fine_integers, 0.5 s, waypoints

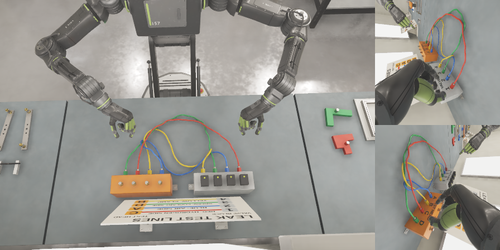R 558 -178 176, 67 -5 -74, -2 100 -8, 22, tips 15 21 124, 15 73 125, 7 44 74, -10 40 66, -21 39 60. L 565 311 175, 65 4 -76, 4 100 9, 22, tips 15 -21 124, 15 -73 126, 6 -43 74, -10 -40 66, -21 -39 60. Base. Camera 937 59 1140, -39 1 -92, 4 100 -1
55789,-17767,17644,-574,24050,-941,2246,1535,2089,12409,1494,7304,12526,668,4367,7396,-976,4023,6602,-2117,3934,5956,56535,31103,17506,909,24286,872,2202,1534,-2118,12441,1513,-7295,12556,611,-4345,7423,-988,-4042,6603,-2102,-3881,5967,0,0,0

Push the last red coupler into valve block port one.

51511,-19427,19582,-588,24110,-918,2258,1572,2076,12373,1476,7300,12557,666,4375,7413,-981,4019,6613,-2158,3865,5932,52153,32784,19548,927,24330,819,2207,1527,-2135,12437,1544,-7341,12595,602,-4361,7450,-989,-4070,6560,-2067,-3876,5961,-24,-2,-2
